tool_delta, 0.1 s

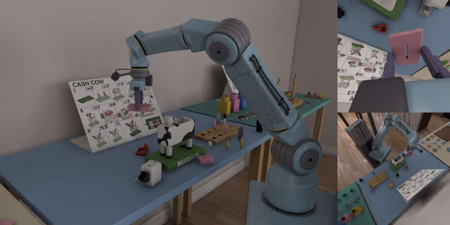R -98 235 977, 0 100 0, -5 0 -100, 53. Base. Camera 461, 0 27 96, 100 -2 0

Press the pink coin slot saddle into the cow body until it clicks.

R541479500500500467490
